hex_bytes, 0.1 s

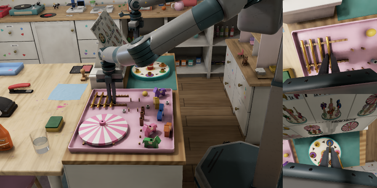R -56 648 1695, 1 100 0, 32 0 95, 9. L -190 789 1297, 0 100 -1, 100 0 -7, 9. Base. Camera 1570, -3 50 86, 100 5 0

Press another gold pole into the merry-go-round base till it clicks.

800800800800800800CCC807809763800815800FFF800800800
